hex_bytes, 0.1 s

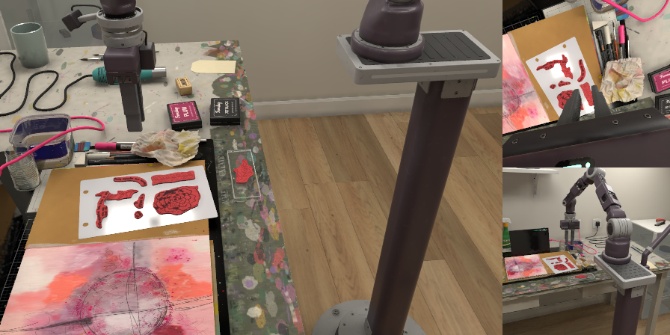R -201 460 759, -1 100 0, -5 0 100, 22. Camera 608, 0 60 80, 100 0 0

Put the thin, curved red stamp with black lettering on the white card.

800800800800800800CBE
